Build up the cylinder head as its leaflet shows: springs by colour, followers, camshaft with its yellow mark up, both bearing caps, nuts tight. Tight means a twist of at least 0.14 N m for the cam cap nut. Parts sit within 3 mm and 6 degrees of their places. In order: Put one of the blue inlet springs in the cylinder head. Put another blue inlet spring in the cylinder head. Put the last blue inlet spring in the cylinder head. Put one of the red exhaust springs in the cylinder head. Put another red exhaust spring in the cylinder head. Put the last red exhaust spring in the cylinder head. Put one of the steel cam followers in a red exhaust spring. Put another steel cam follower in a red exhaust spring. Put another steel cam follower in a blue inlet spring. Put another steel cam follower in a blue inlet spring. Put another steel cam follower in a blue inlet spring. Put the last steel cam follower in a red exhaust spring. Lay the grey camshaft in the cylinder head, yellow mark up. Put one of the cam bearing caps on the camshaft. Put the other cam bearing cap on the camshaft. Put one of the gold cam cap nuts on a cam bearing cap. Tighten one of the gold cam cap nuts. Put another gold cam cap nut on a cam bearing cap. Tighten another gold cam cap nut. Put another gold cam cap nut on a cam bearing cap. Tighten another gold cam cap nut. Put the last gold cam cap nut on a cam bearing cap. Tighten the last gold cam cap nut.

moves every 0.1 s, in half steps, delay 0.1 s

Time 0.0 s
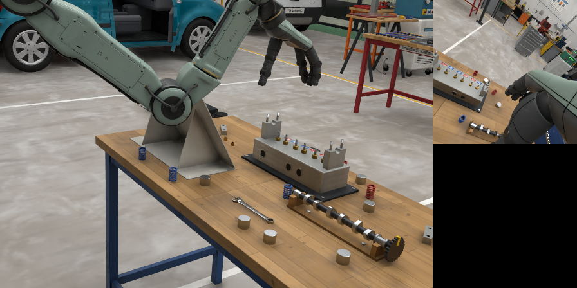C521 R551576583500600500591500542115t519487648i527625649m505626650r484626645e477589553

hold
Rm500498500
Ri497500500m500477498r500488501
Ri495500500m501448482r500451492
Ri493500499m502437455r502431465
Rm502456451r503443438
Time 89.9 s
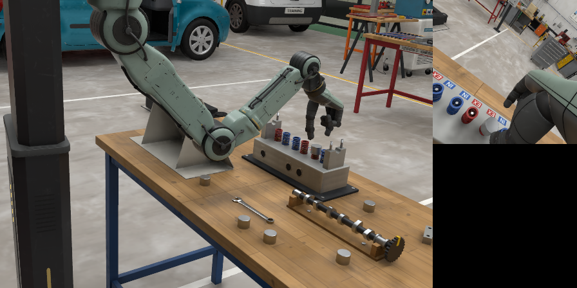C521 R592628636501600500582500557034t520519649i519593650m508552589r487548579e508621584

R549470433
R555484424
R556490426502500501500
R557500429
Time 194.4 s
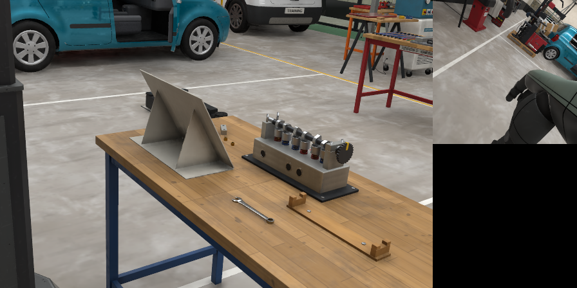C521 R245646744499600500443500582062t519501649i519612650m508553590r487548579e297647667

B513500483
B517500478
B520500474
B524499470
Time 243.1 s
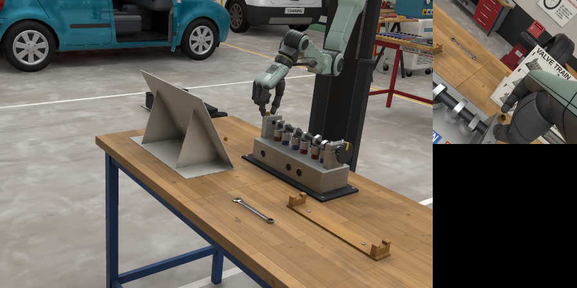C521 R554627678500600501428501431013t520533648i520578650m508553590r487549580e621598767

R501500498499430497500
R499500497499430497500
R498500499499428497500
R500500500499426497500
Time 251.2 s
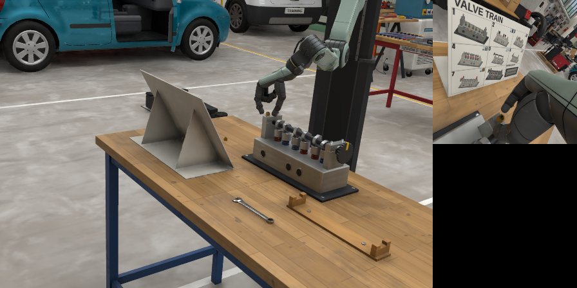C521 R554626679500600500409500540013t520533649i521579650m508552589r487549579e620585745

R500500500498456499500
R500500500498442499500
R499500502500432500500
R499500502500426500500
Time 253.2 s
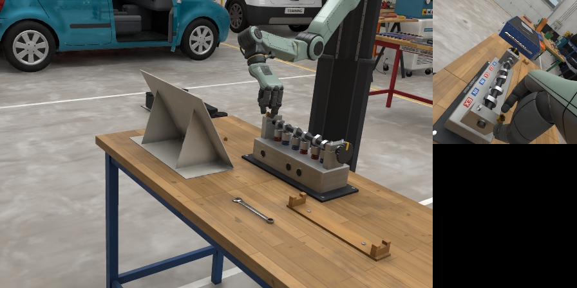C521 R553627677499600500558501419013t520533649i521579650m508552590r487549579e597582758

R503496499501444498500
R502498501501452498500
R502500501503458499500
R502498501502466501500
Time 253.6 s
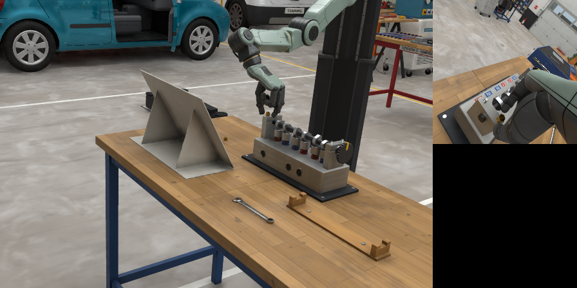C521 R554627677500600500586500449013t520533649i521579650m508552590r487549579e588566749

R502498501500478500500
hold
hold
hold
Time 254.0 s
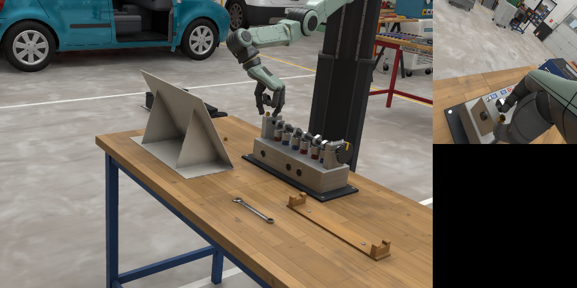C521 R554627677500600500592500461013t520533649i521579650m508552590r487549579e585557744

hold
hold
R499498497
hold
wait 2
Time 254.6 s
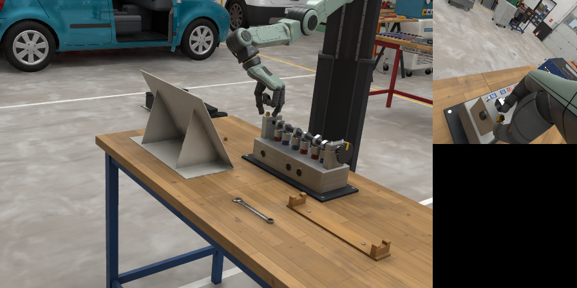C521 R554627677500600500592500461013t520533649i521579650m508552590r487549579e585556744

R501502503t500502500i500498500
Rt500505500i500495500
R499502502
Rt500504500i501495500
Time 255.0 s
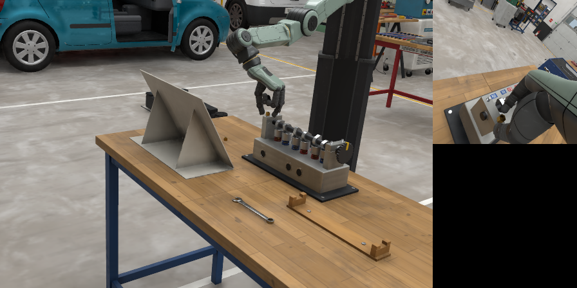C521 R554627677500600500592500461010t520535649i521577650m508552590r487549579e585557744

Rt500504500i501495500
Rt500504500i501495500
R502498501500508500500t500504500i500495500
R500498500500518500500t500499500i500499500
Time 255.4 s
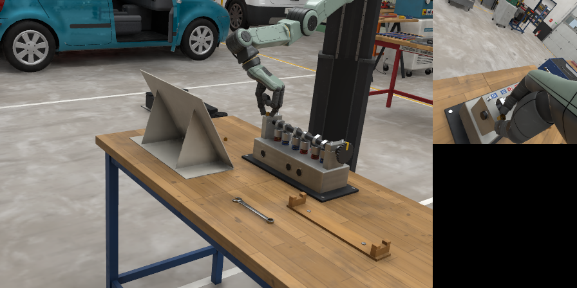C521 R554627677500600500592500461002t520541649i522571650m508552590r487549579e585557744

R500500500500530500500t500508497i501492497m500500498r500500499
R500500500500540500500t502517494i503484493m500499496r500500496
R499500502500548500500t503522492i504478491
R499500502500552500500i503480492m500500496r500500496
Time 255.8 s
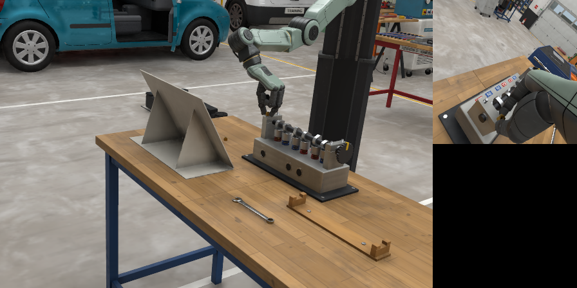C521 R554627677500600501581501442000t519542648i522569650m508552588r487549578e589568750

R502500501500552500500m500500496r500500497
R502500501499552502500m500500496r500500497
R500500500499554502500m500500496r500501497
R500500500498554499500
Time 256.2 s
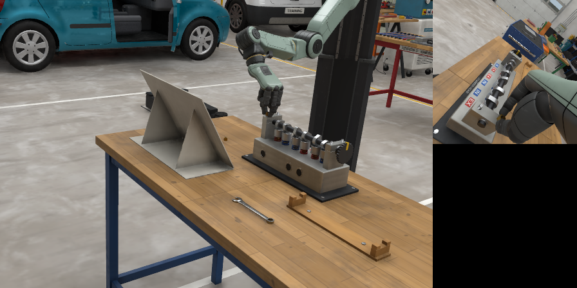C521 R553627677500600501552501415000t519543648i522568650m508552583r487549573e597581758

R500500500498552499500m500500496r500501497
R500500500500552500500
R502500501502552501500m500501497r500501497
R502498501499554502500
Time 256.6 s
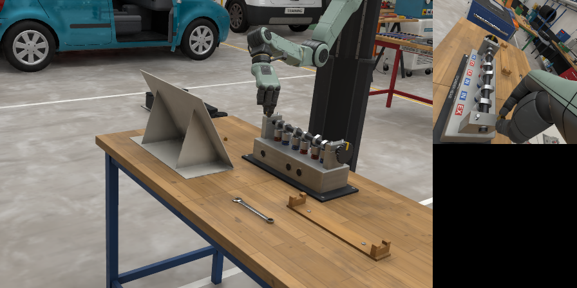C521 R553627678501600500514500401000t519542648i522568649m508552578r486550570e605590764

R502498501499554502500
R502498501500552500500m500501499r500501499
R500500500502552501500
R500498500502554501500
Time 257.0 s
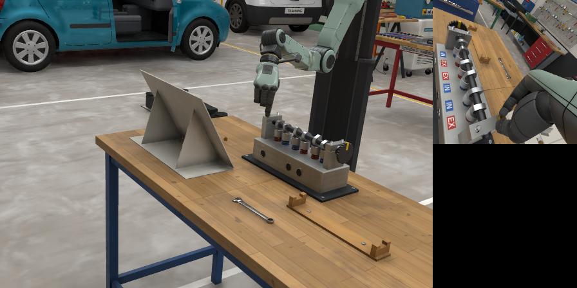C521 R553627678501600500473500404000t519543648i522568650m508553576r486551568e613596768

R502498501499554502500
R502498501499552502500
R500498500502552501500
R500498500502554501500
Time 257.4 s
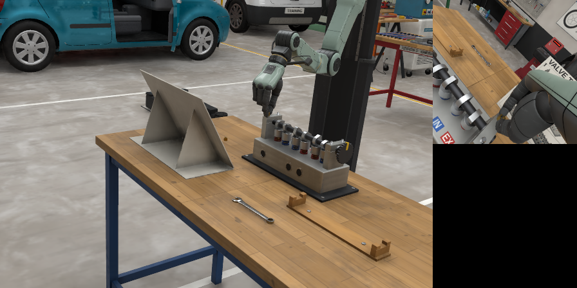C521 R553627678501600499437500422000t519543648i522568650m508554576r486552567e619599768

R500498500502554501500
R500498500502554501500
R500498500502552501500
R500498500502552501500
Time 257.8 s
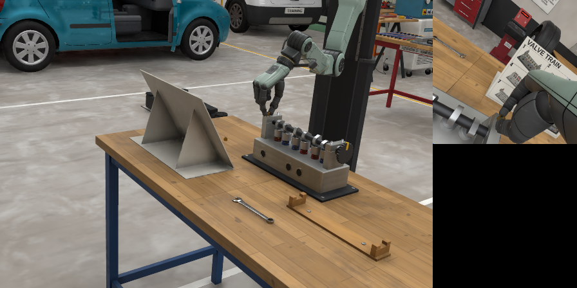C521 R553627679501600499411501454000t519542648i522568650m508554576r486552567e622598764

R500498500502554501500
R500498500502554501500
R501498498502552501500t505521492
R500498500503552499500
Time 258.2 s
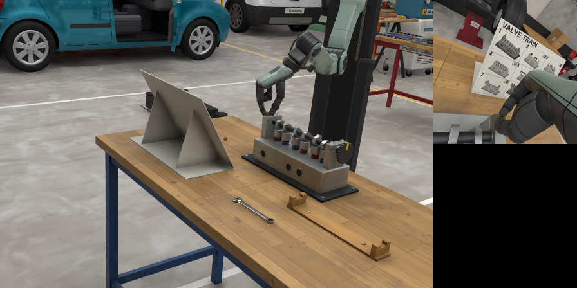C521 R554627679500600499400500493000t519542648i522568650m508554576r486552567e623594757

R502498501501550498500
R501498498500544500500
R501498498502534501500
R500498500503524499500
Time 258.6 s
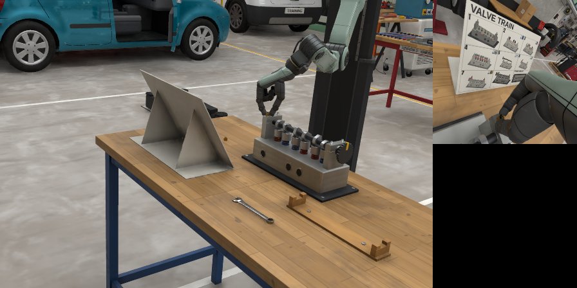C521 R554627679500600499405500530000t519542648i522568650m508554576r486552567e621589749

R498498499
hold
R500498500500500500500
hold
hold
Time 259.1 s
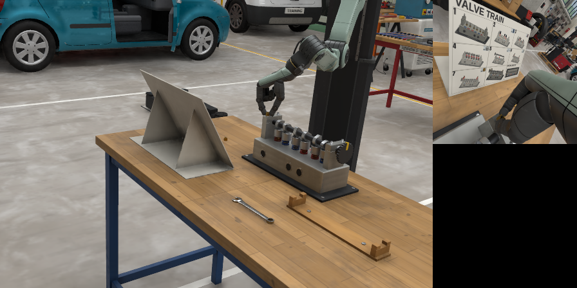C521 R554627679500600499409500541000t520542648i522568650m508554576r486552567e620586746

Rt503516495i502485495
Rt501505499i501495499
R498498499t500499500i500500499
Ri500500499
Ri500501500
Rt501500499i500501500
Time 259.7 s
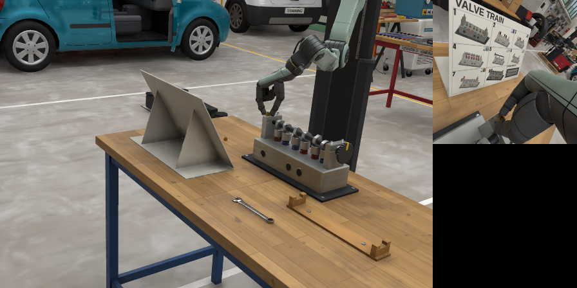C521 R554627679500600499409500540003t519540648i522570649m508554576r486552567e620586746

Rt501498499i500503500
Rt501494500i499506500m500499503r500499504
Rt500494501i499507501m500500505r500499506
Rt500497501m500497506r500499506
R502500501500498500500m500499507r500499506
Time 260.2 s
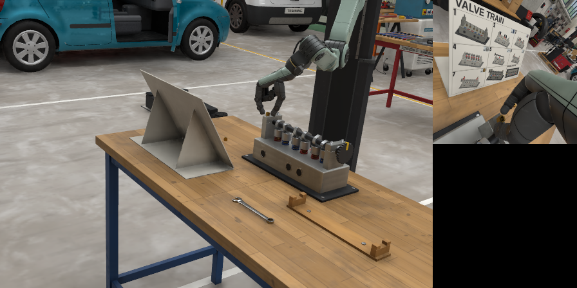C521 R554627679500600499409500540010t520535648i521576650m508553579r487551571e620586746

R502500501500488500500m500501505r500499506
R500500500500472500500m500501505r500498505
R498500499500456500500r500499503
R497500501500442500500m500500503
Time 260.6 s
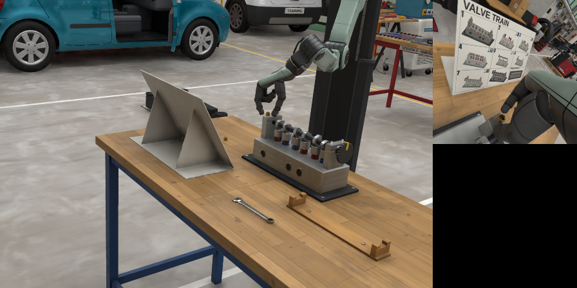C521 R554627679500600500405500530012t520534649i521578650m508553586r487549578e621588748

R500500500500430500500m500500502
R500500500498424499500
R500500500498426499500
R499500502498428499500
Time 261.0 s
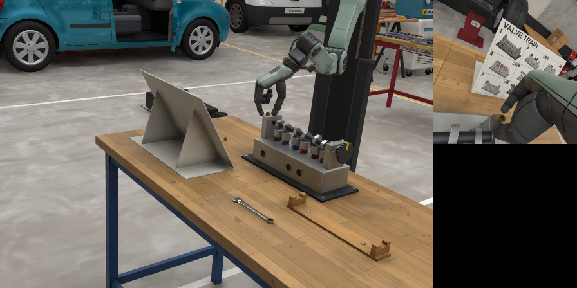C521 R553627678501600501402501480012t520534649i521578650m508552589r487549580e623595759

R499500502498428499500
R500500500498430499500
R498500499498432499500
R498500499498432499500
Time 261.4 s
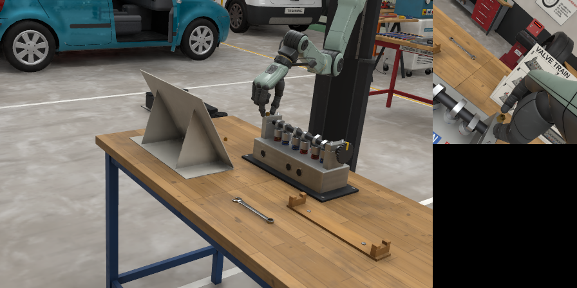C521 R553627678500600501427501432012t520534649i521578650m508552589r487549580e621598767

R500500500498430499500
R501500498499430497500
R501500498501428498500
R500500500501426498500
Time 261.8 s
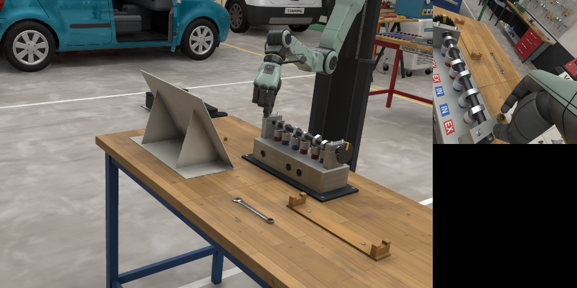C521 R553627678500600501471501404012t520534649i521578650m508552589r487549580e614596768

R500500500499426497500
R500498500499424497500
R500498500501422498500
R498500499501426498500
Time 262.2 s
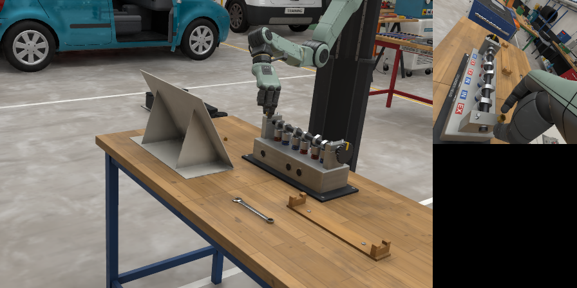C521 R553627678499600500527500404012t520534649i521578650m508552589r487549580e603588763

R500500500501430498500
R502498501501436498500
R503496499501444498500
R502498501503450499500
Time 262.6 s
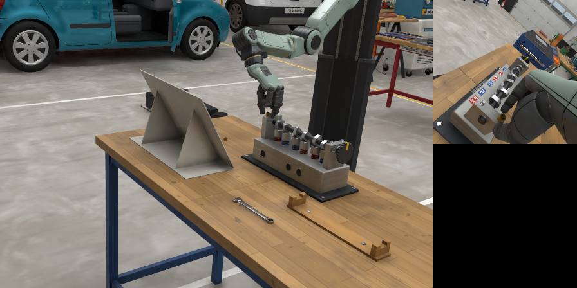C521 R553627677499600500573500431012t520534649i521578650m508552589r487549580e592574753

R502498501502458501500
R500498500500468500500
R500498500500482500500
hold
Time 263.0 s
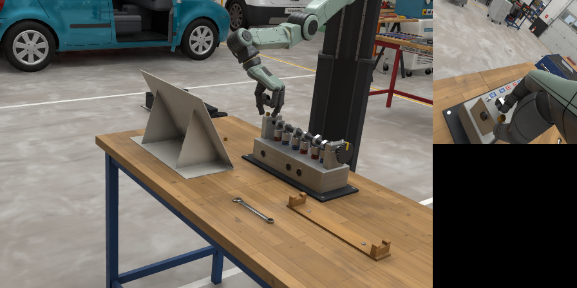C521 R554627677500600500591500458012t520534649i521578650m508552589r487549580e586559745

R502500501
hold
Rt500502500i500497500
R501500498t500505500i501494500
